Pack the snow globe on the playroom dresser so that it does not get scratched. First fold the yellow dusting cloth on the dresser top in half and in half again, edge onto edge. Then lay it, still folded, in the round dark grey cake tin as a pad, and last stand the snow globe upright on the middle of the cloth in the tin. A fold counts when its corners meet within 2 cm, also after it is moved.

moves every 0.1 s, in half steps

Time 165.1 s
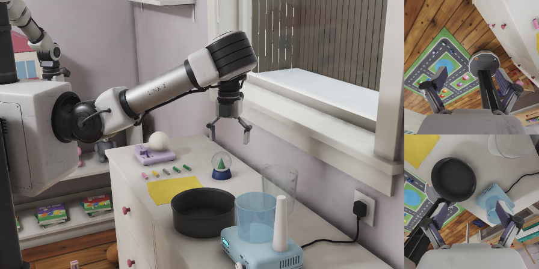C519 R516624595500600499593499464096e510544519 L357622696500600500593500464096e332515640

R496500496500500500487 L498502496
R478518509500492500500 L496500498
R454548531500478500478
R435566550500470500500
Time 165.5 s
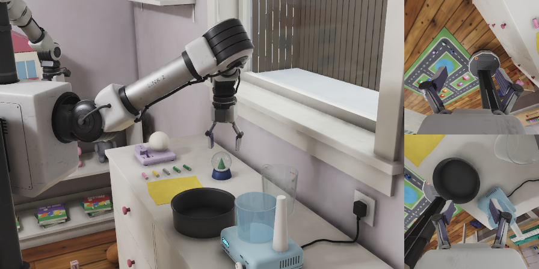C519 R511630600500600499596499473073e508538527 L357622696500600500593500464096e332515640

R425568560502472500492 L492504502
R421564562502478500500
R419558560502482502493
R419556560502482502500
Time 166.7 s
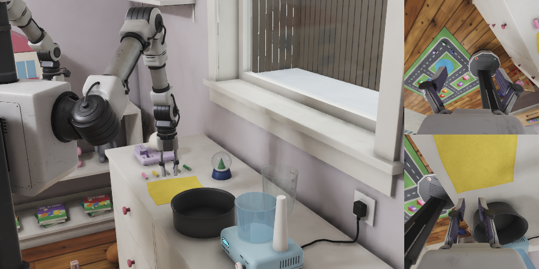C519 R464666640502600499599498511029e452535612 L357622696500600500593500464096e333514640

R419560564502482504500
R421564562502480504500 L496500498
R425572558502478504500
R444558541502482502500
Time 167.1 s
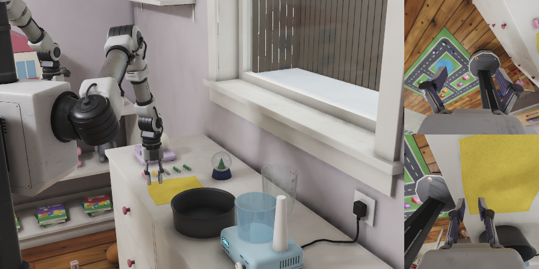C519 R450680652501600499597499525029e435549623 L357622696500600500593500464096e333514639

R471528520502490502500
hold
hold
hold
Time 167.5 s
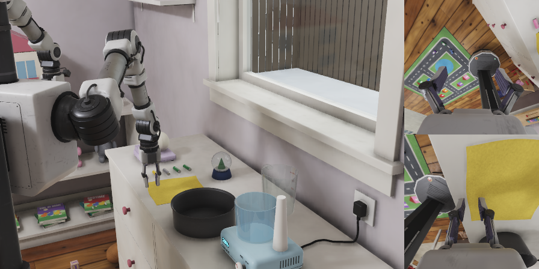C519 R448682654500600499596500528029e433553625 L357622696500600500593500464096e333514639

R488522497
R484544495
R486550495
R490536497
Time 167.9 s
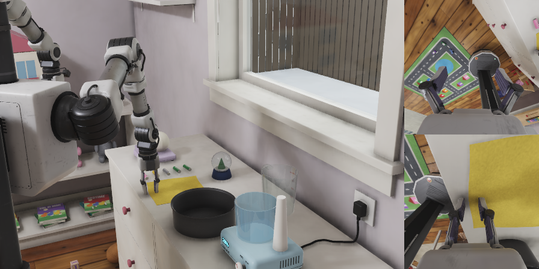C519 R447689654500600499596500528029e434559627 L357622696500600500593500464096e333514640

R494518496
hold
hold
hold
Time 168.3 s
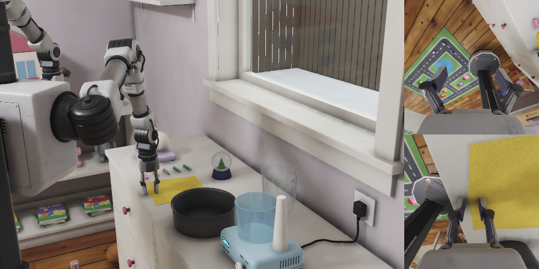C519 R447690654501600500596499528029e434560627 L357622696500600500593500464096e333514640

hold
R498508496
R502506496500500502489
R504506498
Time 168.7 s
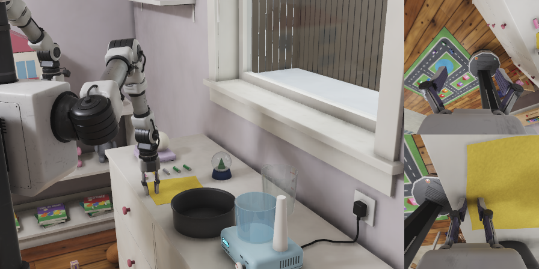C519 R448690654501600501596498528019e434560627 L357622696500600500593500464096e333514640

R504506498498500502484
R504506498
R502506498498500502495
R502506498500500502495
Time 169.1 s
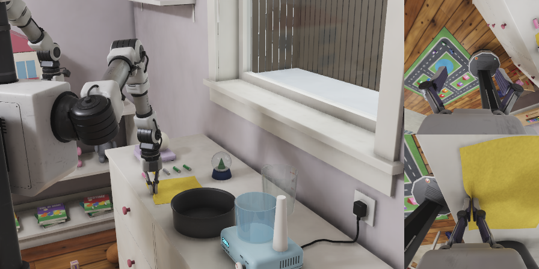C519 R449690654501600500596499528002e436560627 L357622696500600500593500464096e333514640

hold
R500504496
R502502498498500502500
R514492501495500514500
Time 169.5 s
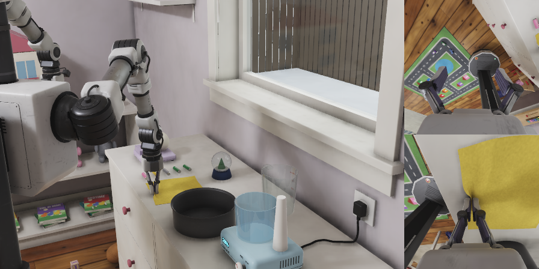C519 R450690654499600499596501528002e437561627 L357622696500600500593500464096e333514640

R526482507491500528500
R539480512490500537500
R547484514490500539500
R551490515490500539500
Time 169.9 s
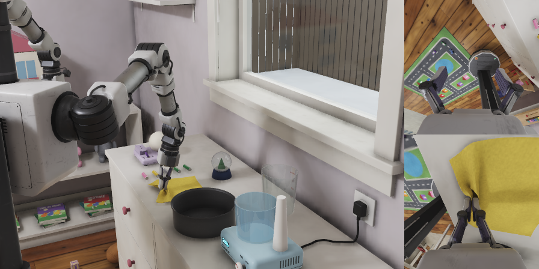C519 R459686657474596492592527527002e455563624 L357622696500600500593500464096e333514639

R555492517490500537500
R565496519490500535500
R571498520490500531500
R563500517491500524500
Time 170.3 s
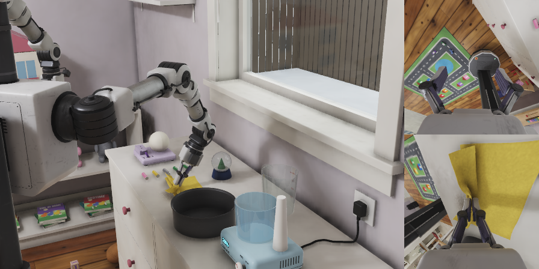C519 R474685662452586485583550524002e471578620 L357622696500600500593500464096e332514639

R549498511493500520500
R538498508495502518500
R526496501497500514500
R508496494
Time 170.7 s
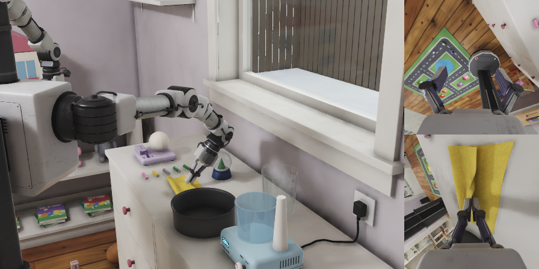C519 R482685664443580482577560522002e476596616 L357622696500600500593500464096e332514639

hold
R487496491
hold
R491496490500502500500
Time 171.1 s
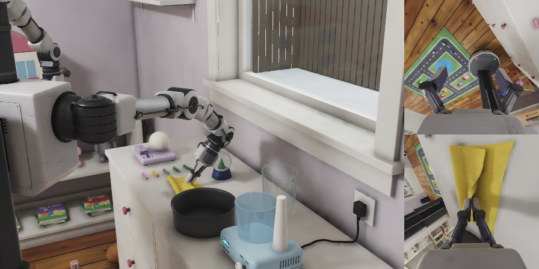C519 R483685664442579482576561522002e477597616 L357622696500600500593500464096e332514640

hold
R502500494504500496500
R524504501511500489500
R536506504515500485500
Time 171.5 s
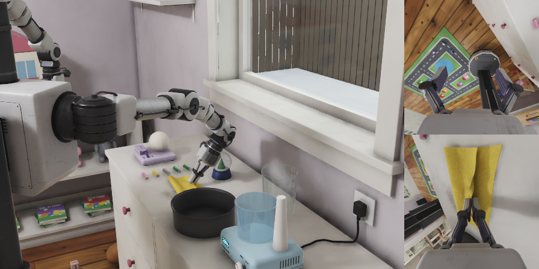C519 R487686666445583486579556524002e477598616 L357622696500600500593500464096e332514640

R534506500515500485500
R520502495509500489517
R499492490500502498500
R485488487496500504500
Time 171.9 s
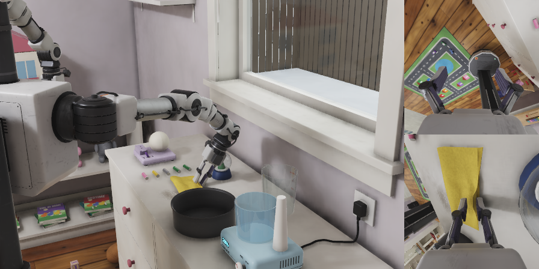C519 R492687667449585489581552526020e479599615 L357622696500600500593500464096e332514640

R485490487
R497490488502502496503
R516480493507506490500
R520470497507512486500
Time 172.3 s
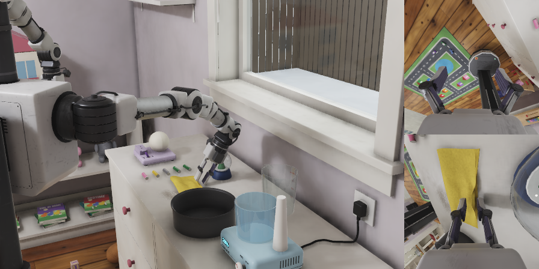C519 R494685668452587492583549526023e480597614 L357622696500600500593500464096e332514640

R512470493501524486500
R499472488495532486500
R493474484493536488500
R491474482493536488504
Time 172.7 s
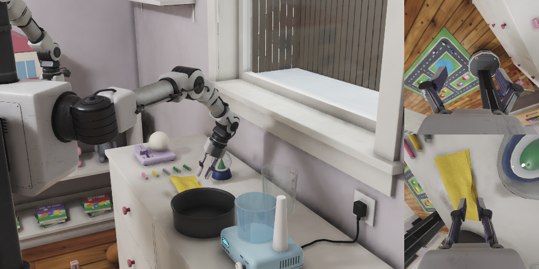C519 R495679666458591499591542505023e481580614 L357622696500600500593500464096e332514640

R491478476493536488500
R491484474491536490500
R491490476491536490500
R491494478491534490503
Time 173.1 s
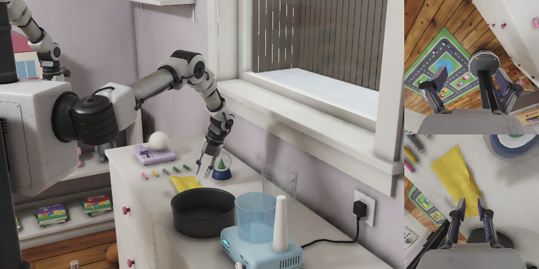C519 R494677662466594504592534479029e482568611 L357622696500600500593500464096e332514640

R489496479493534490500
R489496477493534490500
R489496475491536490500
R491498472491536488504
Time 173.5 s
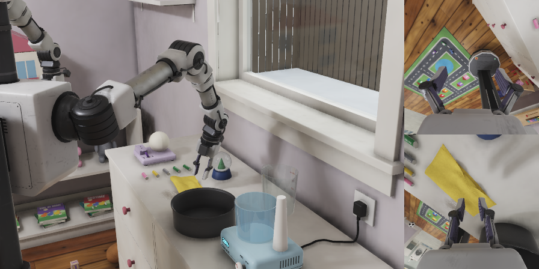C519 R493676658474596507585527455032e482560609 L357622696500600500593500464096e332514640

R489500473491534490500
R489500473491534490500
R489500473491534490500
R489500473491536488503
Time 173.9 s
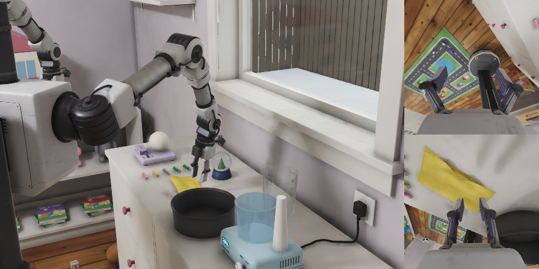C519 R491676652482598507573518434036e480555608 L357622696500600500593500464096e332514640

R489500475493536488500
R491500476493536490500
R491502478491536490500
R491504476491536490500
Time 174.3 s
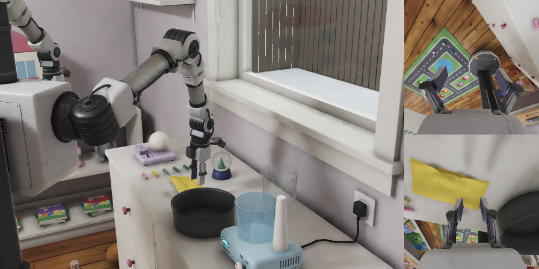C519 R490677648491599505554509416037e478552608 L357622696500600500593500464096e332514640

R489508473491534490500
R488514469491536490503
R491520474491536488500
R493518482493530490500
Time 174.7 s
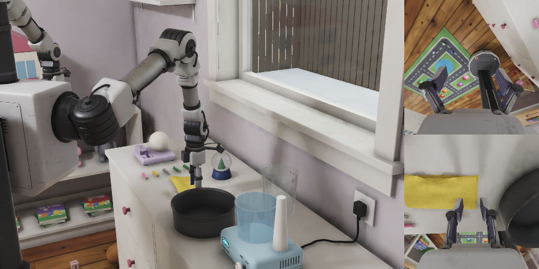C519 R488680643499600501532501405037e476552610 L357622696500600500593500464096e332514640

R495510490
hold
hold
hold
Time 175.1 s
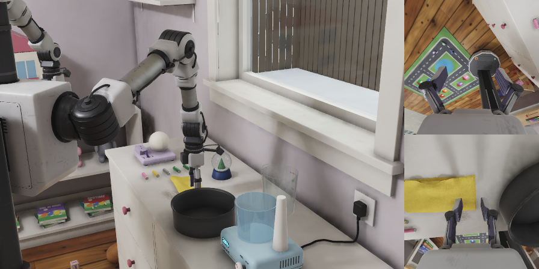C519 R488681642500600500529500404040e475552611 L357622696500600500593500464096e332514640

hold
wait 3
R496500494
hold
R496498494
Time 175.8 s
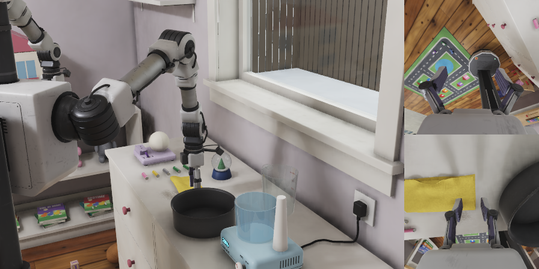C519 R488681642500600500529500404040e475552611 L357622696500600500593500464096e332514640

hold
hold
hold
R496524496
R496548496
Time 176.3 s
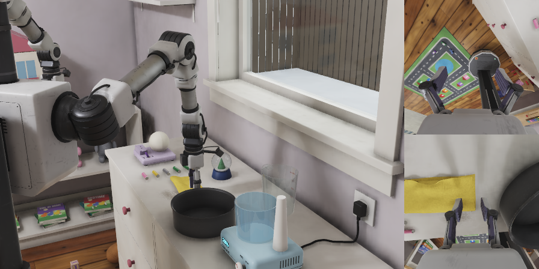C519 R488684642500600500529500404040e475554612 L357622696500600500593500464096e332514640

R496552496
R496536498
R494518502
R494504504500500498486
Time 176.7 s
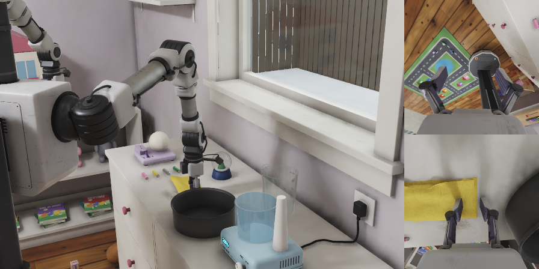C519 R487690643500600501529501404039e475560614 L357622696500600500593500464096e332514640

R494504506
R494504506500500500478
R494506508
R494506506498500500492
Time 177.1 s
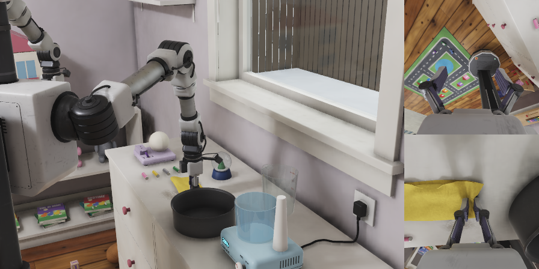C519 R487690645500600501529501404010e473561615 L357622696500600500593500464096e332514640

R494506504498500498494
R494506502
R494506502
R496502502
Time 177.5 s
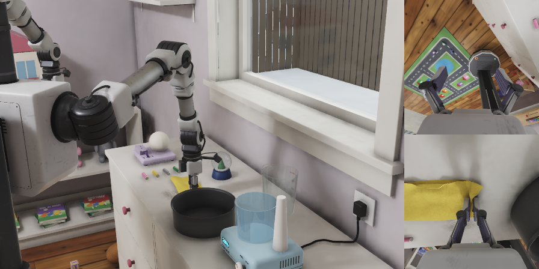C519 R486689646500600500529500404005e472561616 L357622696500600500593500464096e333514640

R494486506496500498500
R493468514492500498500
R489454523488500497495
R486450531484500495500
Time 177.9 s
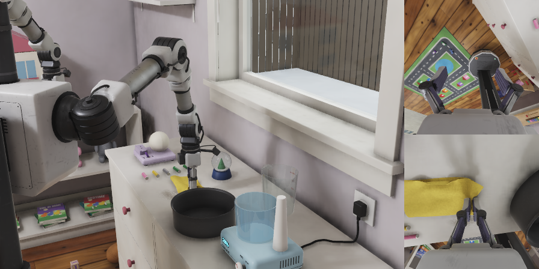C519 R485683650502600494529493404004e468558617 L357622696500600500593500464096e332514640

R484454541478500493500
R483460549474500491500
R479472557470500492500 L496502500
R477484561469500490500
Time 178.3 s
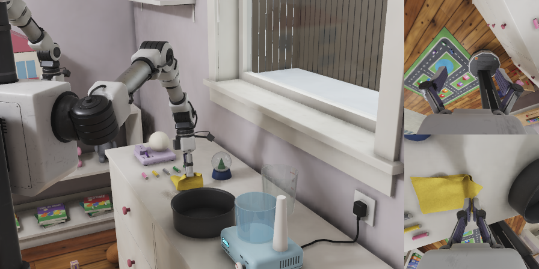C519 R482676661507596474528473408003e458561622 L357622696500600500593500464096e332514640

R477496561471500489500
R477504557475500489500
R477514551485502487500
R478520541495502486500
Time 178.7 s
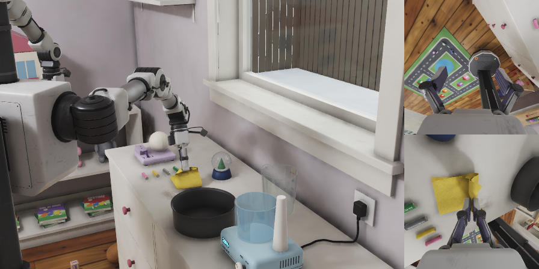C519 R478677674515591460524458413003e451583628 L357622696500600500593500464096e332514639

R485514519501500490500
R490506501
hold
hold
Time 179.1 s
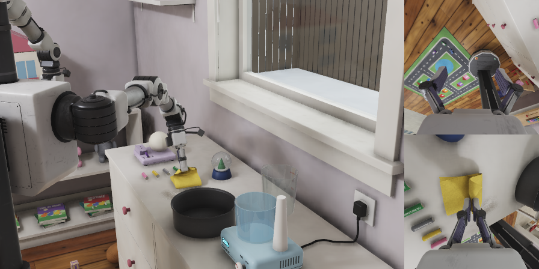C519 R477678676517590461523458412003e449590628 L357622696500600500593500464096e332514639

hold
hold
hold
R495498490
hold
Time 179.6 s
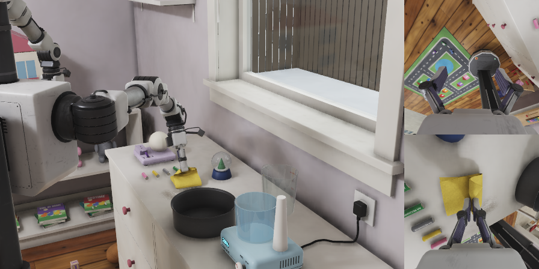C519 R477678677517590461523458412003e449590628 L357622696500600500593500464096e332514639

hold
hold
R490510505508500498500
R485520517516500495500
R481526521518500495500
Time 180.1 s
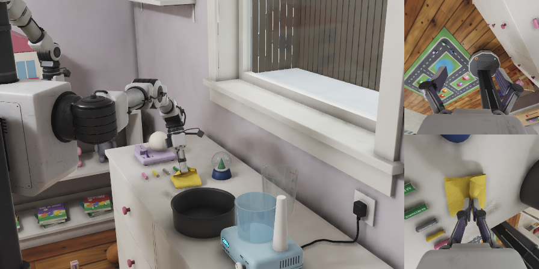C519 R476681679519592465522462410003e448592628 L357622696500600500593500464096e332514639

R483522519518500497500
R485522513516500497500
R488518507514500499516
R492506498508498504500
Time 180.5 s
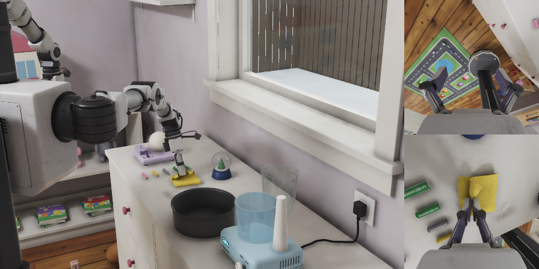C519 R474685684520594474522470407003e447594629 L357622696500600500593500464096e332514639

R494494496504496508522
R494492498507496516500
R494498502513498523500
R494504504519498523500
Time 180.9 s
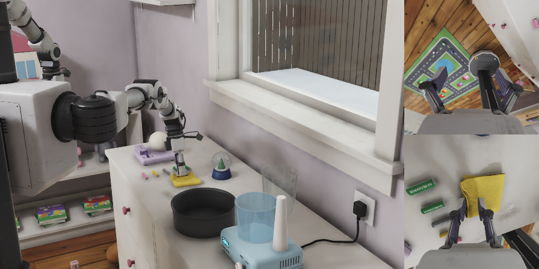C519 R474686686511598480526478406026e449592628 L357622696500600500593500464096e333514639

R494504506523498517500
R490504509525498513500
R490504509524500509493
R490508507516500505500
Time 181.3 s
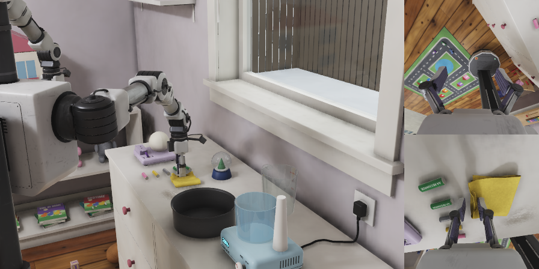C519 R473687689501600497529496404025e453585627 L357622696500600500593500464096e332514639

R492510504
R494510500
hold
R491486488
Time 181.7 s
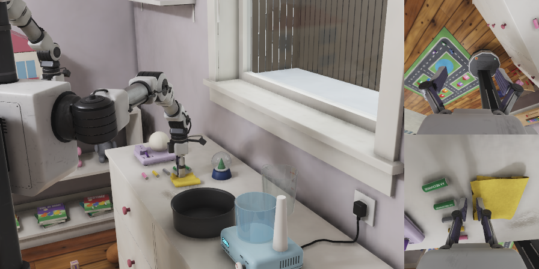C519 R473689690500600499529499404020e453586627 L357622696500600500593500464096e332514639

R487474483
R475476483
R465492486
R466512492
